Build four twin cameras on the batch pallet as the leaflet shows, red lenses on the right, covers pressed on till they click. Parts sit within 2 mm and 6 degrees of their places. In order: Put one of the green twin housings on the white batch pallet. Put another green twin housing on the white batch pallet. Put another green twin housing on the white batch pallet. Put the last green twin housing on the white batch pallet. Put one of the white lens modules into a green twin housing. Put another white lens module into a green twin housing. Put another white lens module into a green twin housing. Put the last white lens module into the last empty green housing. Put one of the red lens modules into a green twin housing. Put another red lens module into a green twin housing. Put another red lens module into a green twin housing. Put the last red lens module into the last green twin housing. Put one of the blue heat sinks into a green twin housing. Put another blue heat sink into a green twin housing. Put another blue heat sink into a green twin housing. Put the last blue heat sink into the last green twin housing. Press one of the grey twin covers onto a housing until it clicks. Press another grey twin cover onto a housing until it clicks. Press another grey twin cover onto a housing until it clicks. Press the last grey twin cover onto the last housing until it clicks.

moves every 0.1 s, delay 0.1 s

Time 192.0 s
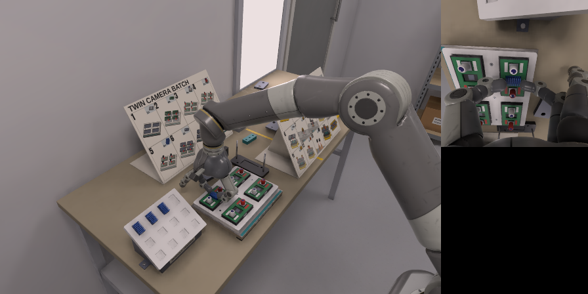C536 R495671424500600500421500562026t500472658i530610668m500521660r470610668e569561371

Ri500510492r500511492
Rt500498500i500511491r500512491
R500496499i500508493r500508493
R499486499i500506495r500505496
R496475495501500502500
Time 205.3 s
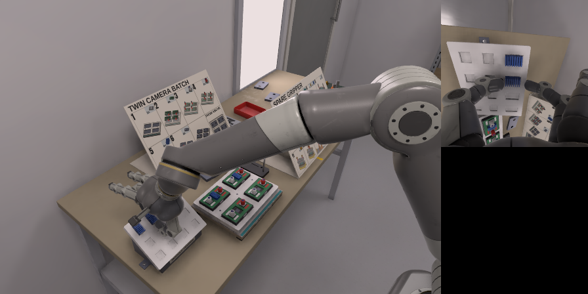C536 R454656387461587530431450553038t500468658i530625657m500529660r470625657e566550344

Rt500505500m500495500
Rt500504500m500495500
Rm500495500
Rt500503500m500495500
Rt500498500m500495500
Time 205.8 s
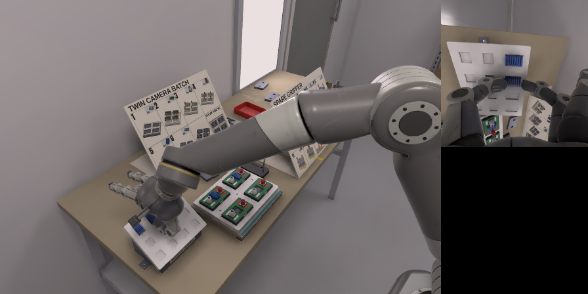C536 R454656387461587530431450553026t500473658i530625657m500523660r470625657e566550344

Rt500498499m500495500
R500500501t500501499i500499501m500498499
Rt500503498i500495504m500498498r500497503
Ri500493506r500495505
Rt500504499i500493506m500497499r500494505
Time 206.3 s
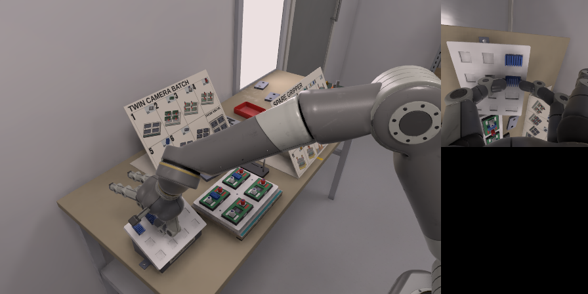C536 R454656387461587530431450553022t500473658i530622659m500519660r470624658e566550344

R500499500i500492506r500494505
R501498499
R502496499
R503494498i500496503r500501499
R504491497
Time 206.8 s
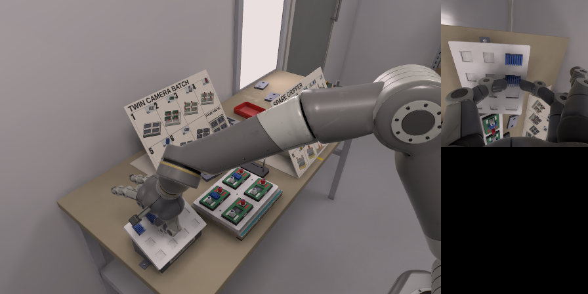C536 R454655387461587530431450553022t500474658i530613666m500519661r470615665e567549344

R505489496
R504490496
R502495498
hold
hold
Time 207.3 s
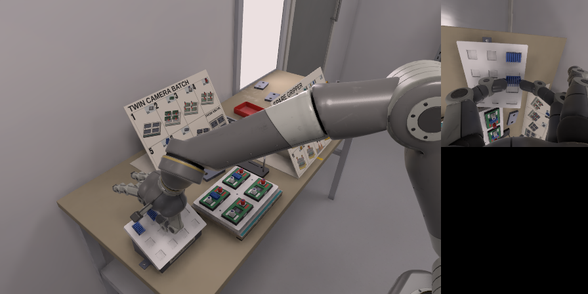C536 R456650385460587530431450553022t500474658i530610668m500519661r470613667e570547342

hold
hold
R507493499
R515488499499500499500t500502499i500501499
R527490505497500496500r500505496
R537498514495501494500i500502498m500497498
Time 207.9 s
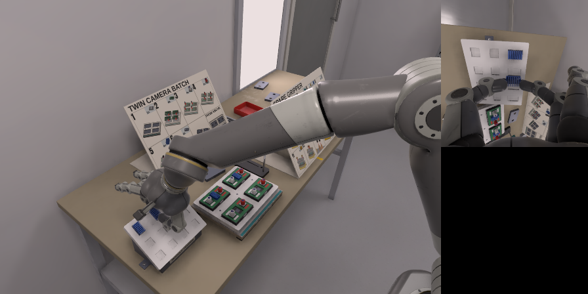C536 R459648385461587530431451554022t500474658i530610668m500519661r470613667e573545342

R542504519494501492500i500502498
R544506521493500490500i500503498r500505496
R543507521491500489500m500497499
R544509522490500489500
R544509522491500488500
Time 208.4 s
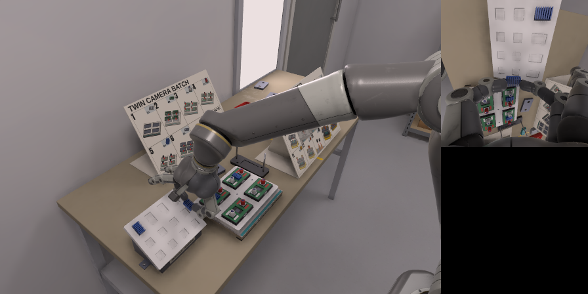C536 R479649393473594521426466558022t500474658i530613666m500519660r470615666e582543346

R543509522491500488500i500501499r500504497
R542512522491500489500
R541515521492501490500
R536521518494501492500
R528526514496500494500
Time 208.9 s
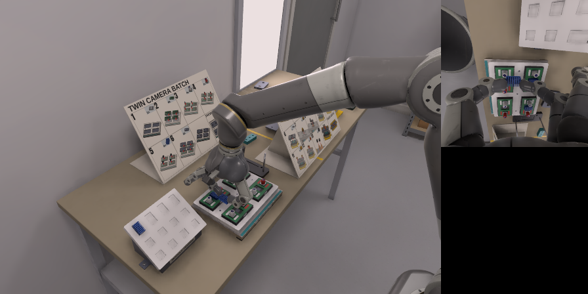C536 R505656406494600504422493562022t500474658i530615665m500519661r470618663e584545353

R515527508498500496500
R505523503
R500513499
hold
hold
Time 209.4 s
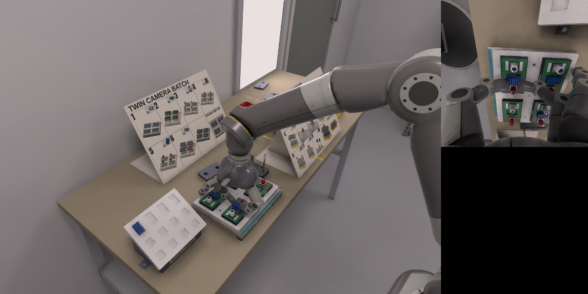C536 R513668409500600500422500562022t500474658i530615664m500519661r470619662e581548359

R500502500
R500505500
R501506500
R500505500
R500504501
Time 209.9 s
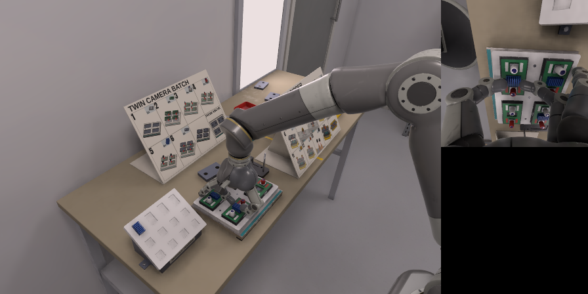C536 R513669409500600500422500562022t500474658i530615664m500519661r470619662e581548360

R500503500
R500502500
hold
hold
Rm500498499
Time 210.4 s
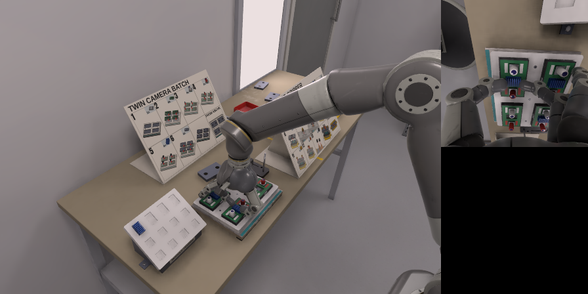C536 R513671409500600500422500562022t500474658i530615664m500519660r470619662e581549360

R501499500t500501500m500499500
Rt500499500m500501500
Rt500497500m500502500
Rt500496500m500504500
Rt500493500i500503497m500510500r500502498
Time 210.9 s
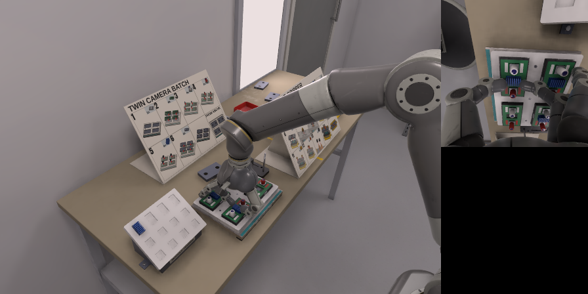C536 R513670410500600500422500562024t500473658i530615664m500520661r470619662e581549360

Rt500496500i500506495r500504497
Ri500508494r500505496
R500497500i500505496
R500488500i500504497r500503497
R497479498r500502498
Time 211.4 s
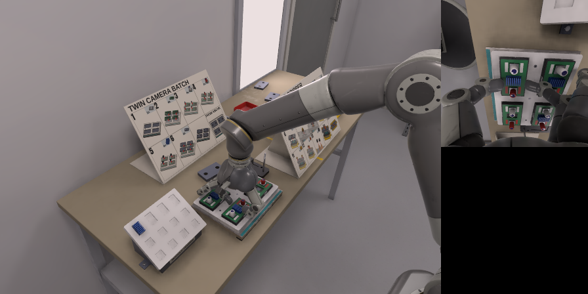C536 R513669409500600500422500562038t500468658i530622659m500530661r470622659e581549360

R487472492502500502500r500503497
R476469486503499504500r500504496
R468474479504499506500
R462481477506500507500
R460486476507500508500r500503497
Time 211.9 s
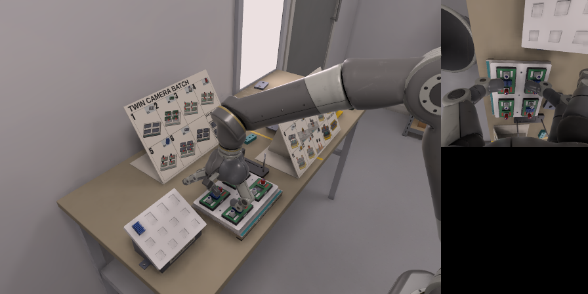C536 R502655402493600505422491561038t500468658i530624657m500530661r470622660e583545353

R459488475507500509500
R459489474507500510500m500499499
R459489474508500510500
R459489474508499510500r500503497
R459489475507499510500
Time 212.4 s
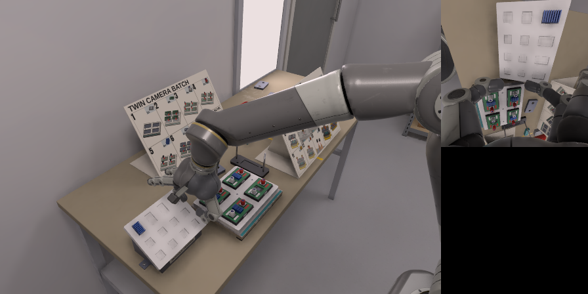C536 R481649390478596518425472559038t500468658i530624657m500529660r470621660e580543345

R459490476507500510500
R458492476506500509500r500503497
R459497479505499507500
R463504485504500505500e478510499
R474511495503500503500r500503497
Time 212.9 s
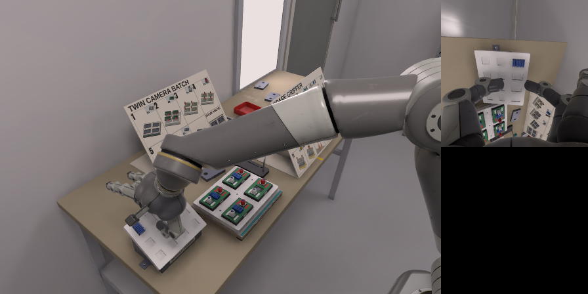C536 R456645376463588529430453554038t500468658i530624657m500529660r470619662e572545339

R486515503
R495510504r500503497
R499503502r500507494
hold
hold
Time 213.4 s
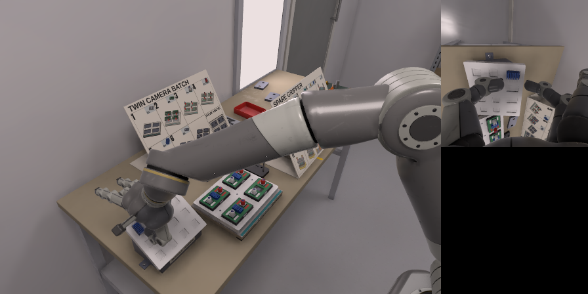C536 R450649376461587530431451553038t500468658i530624657m500529660r470619662e566549340

R500501501
R498506502
R496511504
R495512504
R496509503
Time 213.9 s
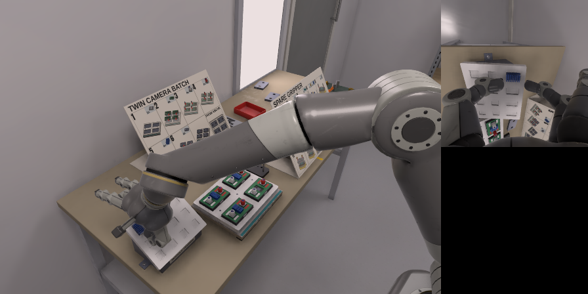C536 R448653377461587530431451553038t500468658i530624657m500529660r470625657e564550341

R497506502
R497505502
hold
hold
hold
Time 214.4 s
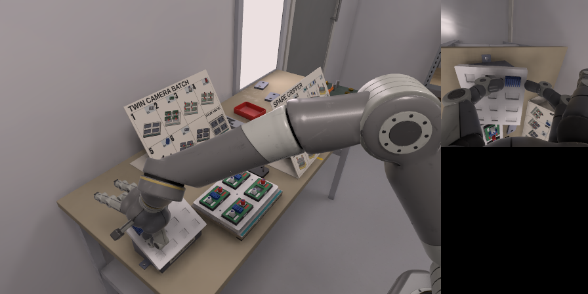C536 R447656378461587530431451553038t500468658i530624657m500529660r470625657e561552342

hold
hold
Rt500505499m500495500
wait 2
Rt500503500m500495500
Rt500503500m500495500
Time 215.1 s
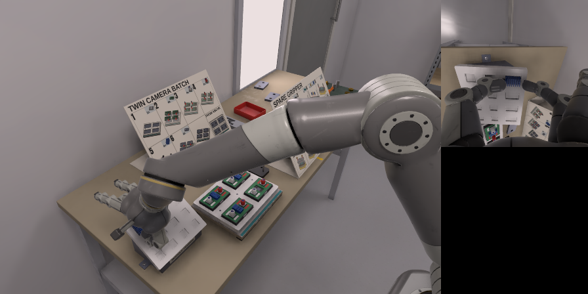C536 R447656378461587530431451553029t500472658i530624657m500524660r470625657e561552342

hold
Rt500503500m500495500
Rt500499500m500495500
Rt500499500m500500501
Rt500501499i500498502m500498499r500498501
Rt500503498i500493506r500496504
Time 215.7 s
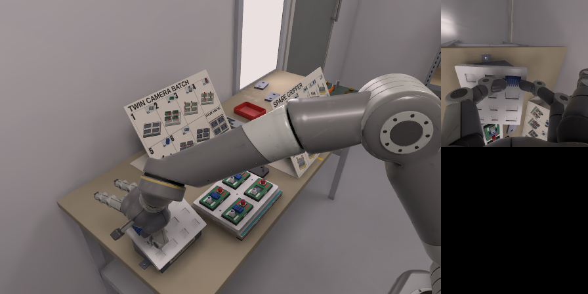C536 R447655378461587530431451553022t500473658i530624657m500519660r470625657e561552342

Rt500504499m500497499r500494505
R501499500i500493506r500496503
R501498500t500503499i500494504
R502496499m500496498r500496503
R503494498r500495504
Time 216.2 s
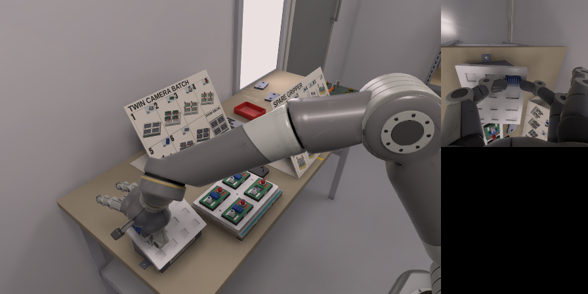C536 R447655378461587530431451553022t500474658i530615665m500520661r470617663e562552342

R504491497i500496503r500495504
R505488496
R504490496r500499500
hold
hold
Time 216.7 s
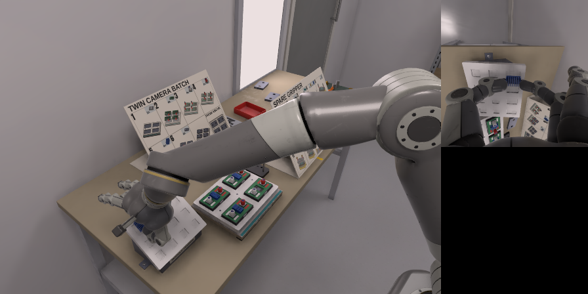C536 R449650376461587530431450553022t500474658i530610668m500519661r470612667e565549340

R500500500r500498501
hold
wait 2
R506491499
R514484499t500502499i500501499r500501500
R527486508498500499500i500502498r500502499
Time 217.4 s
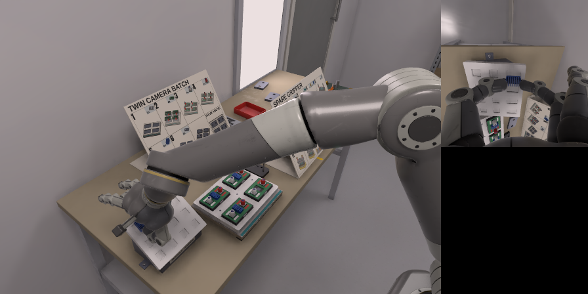C536 R450650376461587530431451553022t500474658i530610669m500519661r470610668e566548340

R537494519497500496500i500503498m500497498
R541500528496500495500i500503498r500502499
R541504529495500494500r500502498
R541507531495500494500i500501499
R540507531494500493500i500502499m500497499r500501499
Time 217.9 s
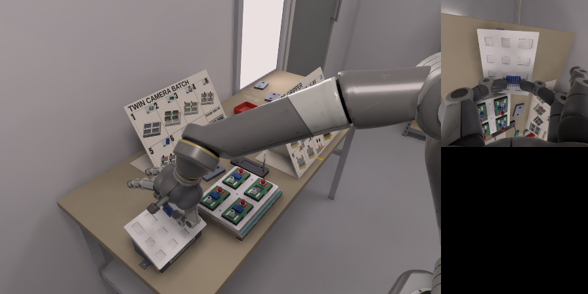C536 R469646386466591526428458555022t500474658i530613666m500519660r470613666e579543342

R541507531494501492500
R541507531494501492500i500501499r500502499
R540507531494500493500i500501499
R540507531494500493500
R540508531494500492500i500501499
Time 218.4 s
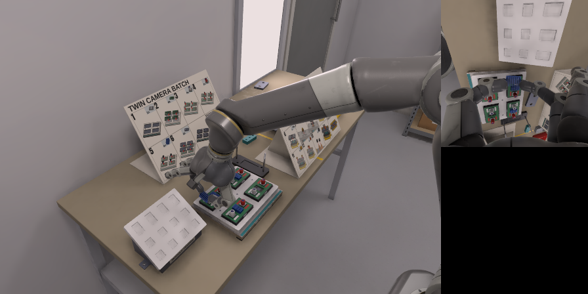C536 R492650403478596516424473559022t500474658i530614665m500519660r470615665e585542348

R540508531495500492500
R540507531495501492500
R540507530495501493500
R540509530495500494500
R539512530496500494500
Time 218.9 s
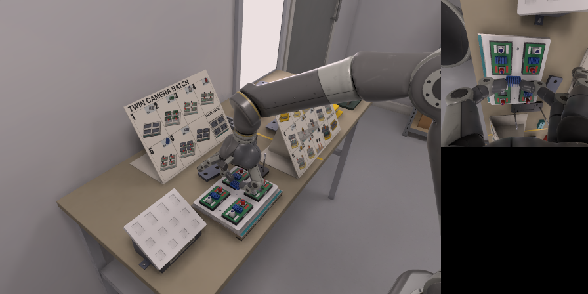C536 R514654420492599506422490561022t500474658i530615664m500519660r470615665e588545357

R536517527497500495500
R530521523497500496500e504510521
R518523513
R506522505
R500513500
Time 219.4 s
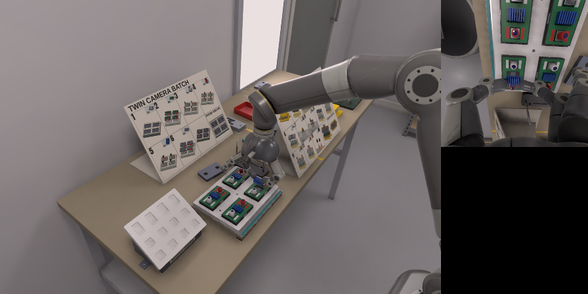C536 R531664433499600499421500561022t500474658i530615664m500519660r470615665e589549367

R500504499
hold
hold
hold
hold
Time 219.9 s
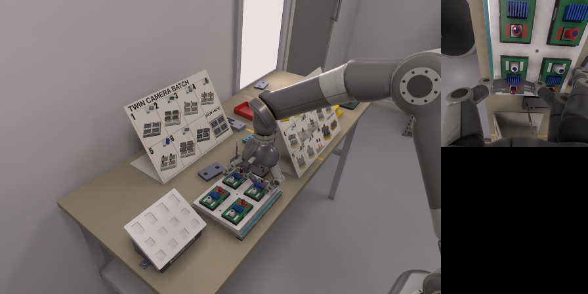C536 R531668433499600500421500561022t500474658i530615664m500519660r470615665e589550368

R500502500
R499505501500501499500
R500506501
R500505500
R500504499
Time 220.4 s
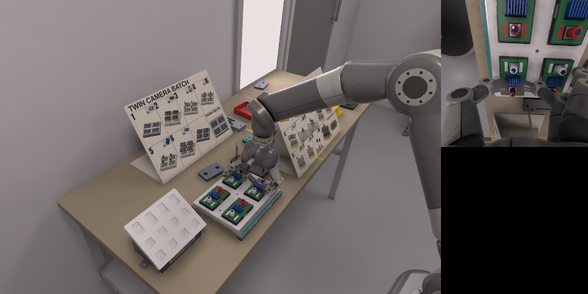C536 R531670433500600500422500562022t500474658i530615664m500519660r470615665e588551369

R500503500
hold
hold
R500500500
hold
hold
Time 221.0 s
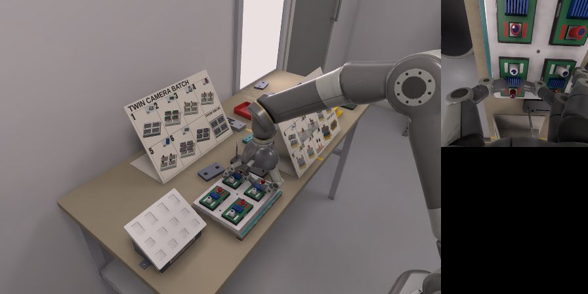C536 R531671433500600500422500562022t500474658i530615664m500519660r470615665e587551369

Rt500501500m500498499
R500499500t500499500m500499500
Rt500498500m500502500
Rt500497500m500503500
Rt500494500i500502498m500509500r500502498
Ri500506496m500509500r500506496
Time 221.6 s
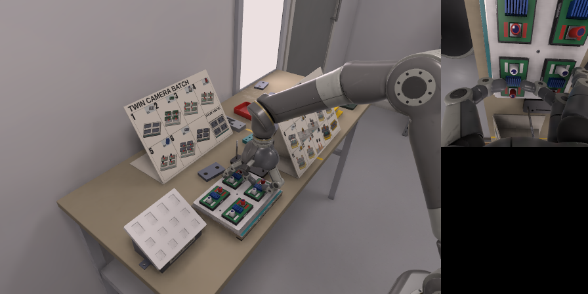C536 R531671433500600500422500562026t500472658i530615664m500521660r470615665e587551369

Rt500497500i500507494r500507494
Ri500506495r500507495
Ri500503497
R500499500i500503497r500503498
R500495500i500503497e501495500
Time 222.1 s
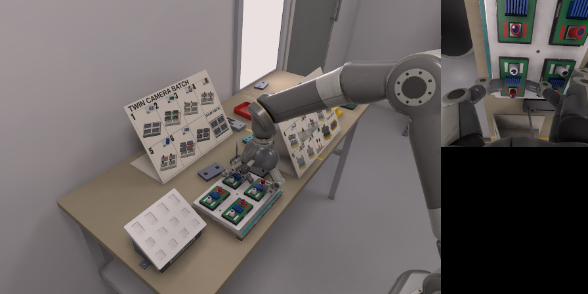C536 R531671433500600500422500562038t500468658i530619662m500529660r470623658e587551369

R500489500i500503497e501489500
R500483500i500503497e500483500
R500477500i500507494r500501498e500479499
R500474500i500507494e501477498
R500476500r500503497e501478499
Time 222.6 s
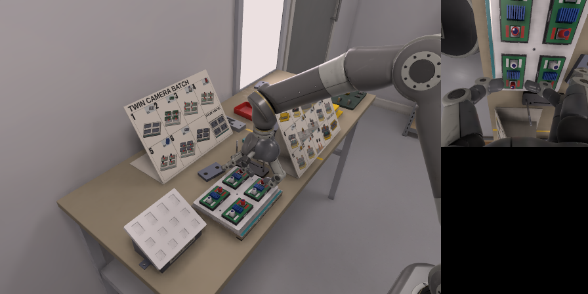C536 R531661433500600500422500562038t500468658i530620661m500529660r470622659e588544369

R500479500r500503497e500479500
R500480500r500503497e500479500
R500479500r500503497e500479500
R500479500r500503497e500479500
R500479500r500503497e500479500
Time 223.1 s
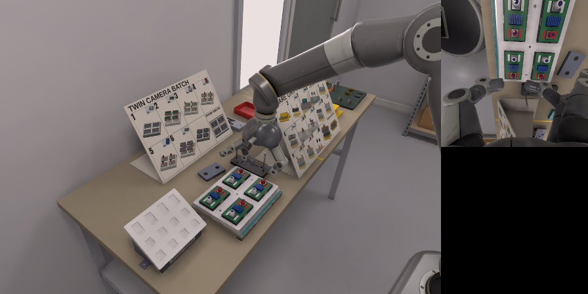C536 R531650433500600500422500562038t500468658i530625657m500529660r470620662e588532369

R500480500e500479500
R501480500r500503497e500479500
R501479500r500503497e500479500
R500481500r500503497e500480501
R499487500e499482502
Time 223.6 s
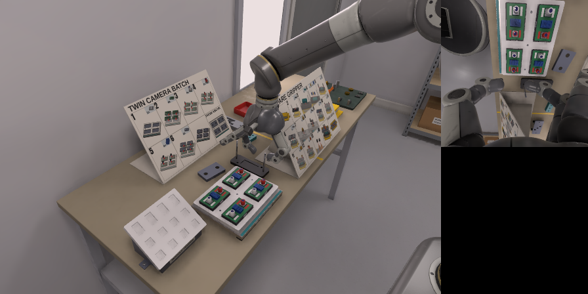C536 R531638433500600500422500562038t500468658i530625657m500529660r470617664e588521369

R500495500r500505496
R500499500
hold
Rr500505496
Rr500505496
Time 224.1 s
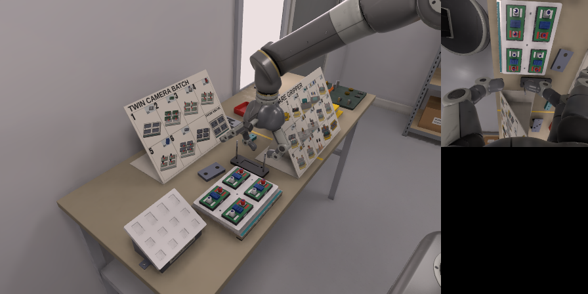C536 R531636433500600500422500562038t500468658i530625657m500529660r470621661e588516369

hold
Rt500495505i500497503m500505505r500499500
Rt500479516i500488509m500521515r500488509
Rt500456520i500477516m500544519r500477516
Rt500446513i500471517m500548513r500472517
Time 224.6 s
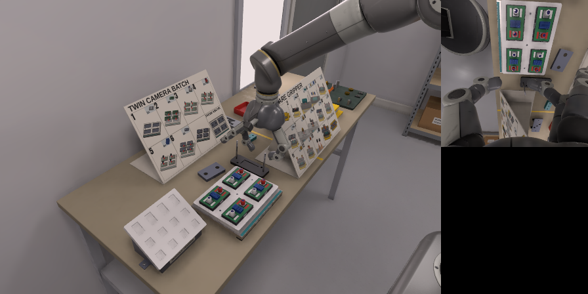C536 R531636433500600500422500562049t500463664i530621660m500536666r470620660e588516369

Rt500462505i500477513m500539504r500477513
Rt500480499i500486507m500521499
Rt500490497m500509498r500494502
hold
Rt500498498i500496500m500499499r500497500
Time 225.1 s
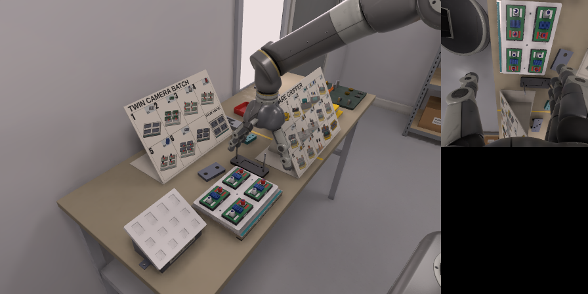C536 R531636433500600500422500562152t500411677i530591678m500590679r470590678e588516369

R495503504t500508499i500488500m500490500r500490500
R487506510500501500500t500511500i500488500m500488500r500488500
R478512517500502500500t500511500i500489500m500489500r500489500
R471515523500503501500t500509499i500489499m500490499r500489499
R467517526500504501500t500507500i500489500m500489500r500489500
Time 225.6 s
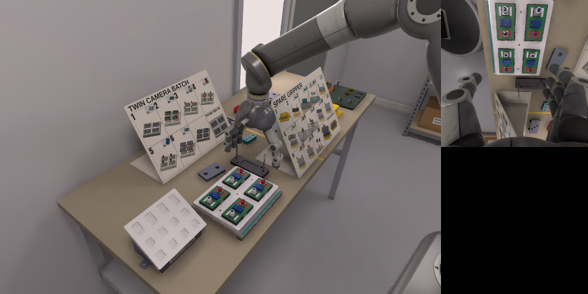C536 R524639439500600500423500564133t500420677i530577679m500577679r470577678e584521374

R466518527500505500500t500506500i500489500m500489500r500489500
R465519527501505500500t500506500i500488500m500488500r500488500
R465519528501505501500t500507500i500489500m500489500r500488500
R466519527501505501500t500508499i500489500m500489500r500489500
R467520527501505501500t500509499i500488500m500488500r500488500
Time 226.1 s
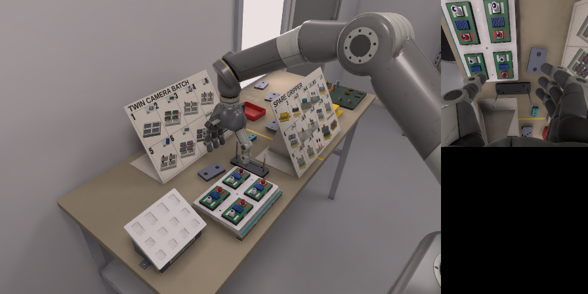C536 R505649454500600499429501571107t500429677i530559678m500560678r470559678e569540386

R468521525501504501500t500509499i500488500m500488500r500488500
R472523522501503501500t500510500i500488500m500488500r500488500
R482523515t500511500i500488500m500488500r500488500
R492522507t500511500i500488500m500488500r500488500
R497513503t500511500i500490500m500489500r500490500
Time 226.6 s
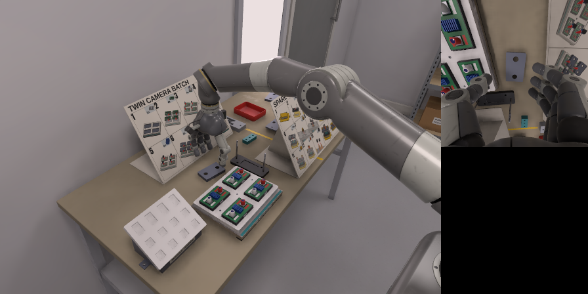C536 R491662464500600499434501575077t500443676i530542678m500543678r470542678e556567393

Rt500512500i500495500m500495500r500495500
Rt500512500i500497500m500496500r500497500
Rt500512500i500498500
R501500500t500501500r500498500
Rt500508499i500494499m500494499r500494499
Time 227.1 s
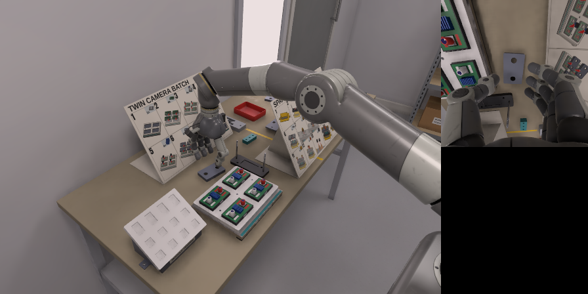C536 R491664465500600500433500575054t500457676i530535678m500534678r470535678e556569394

R500501500t500505500i500499500m500500499r500499500
R500509500500501500500t500510498i500496499m500496499r500496499
R500520500t500503500i500502500m500503500r500502500
R500523500
R500519500
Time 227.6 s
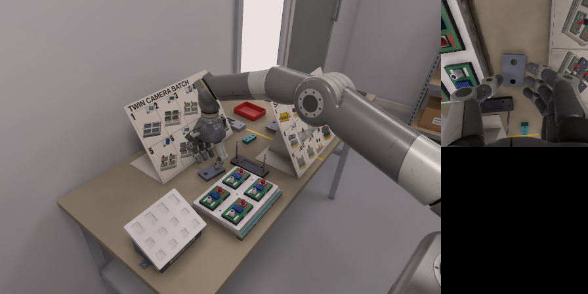C536 R491669465500600500434500575043t500465675i530531678m500532677r470532678e555572394

R500513500
R500510500
R501506500
hold
hold
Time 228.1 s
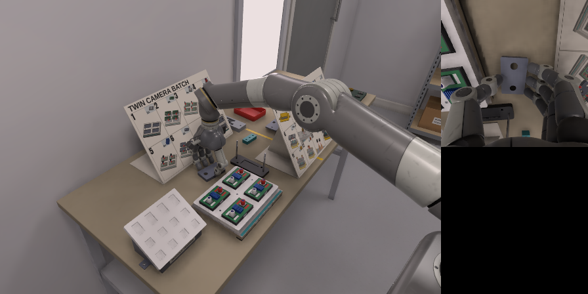C536 R491675465500600500434500575046t500464676i530533678m500534678r470533678e555575395

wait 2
Rt500506500i500494500m500494500r500494500
Rt500511500i500489500m500489500r500489500
Rt500511500m500489500
Rt500502500i500499500m500499500r500499500
Rt500505498i500498499m500499499r500498499
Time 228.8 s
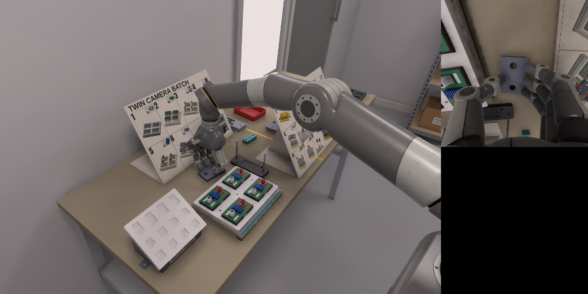C536 R491675465499600500434500575031t500471676i530525678m500526678r470526678e555575395

Rt500508497i500497499m500498499r500497499
Rt500510497i500495499m500496499r500495499
R500499500
R500496500
R500491500
R500486500
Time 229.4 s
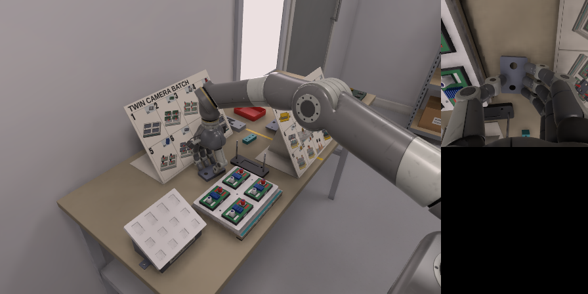C536 R491675465499600500434500575031t500472675i530526678m500526678r470526678e555575395

R500484500
R500485500
R500491499
R500498499
hold
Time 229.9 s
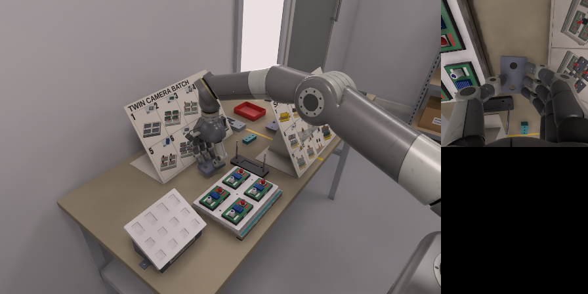C536 R491668465499600500434499575031t500472675i530526678m500526678r470526678e555571394

hold
hold
R500489500
R500479498
R502472485500498500500
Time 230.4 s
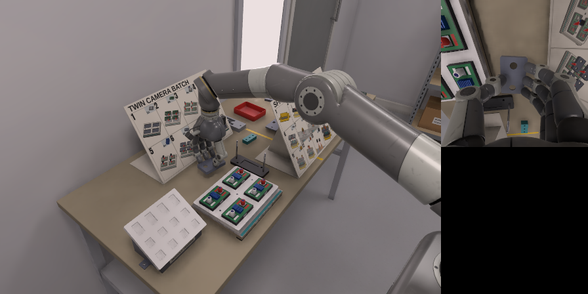C536 R491665465499600500434500575031t500472675i530526678m500526678r470526678e556570394

R503474471500497500500
R503480459500495500500
R504490452500493499500
R504497450500493499500e510462481
R504501450499493499500
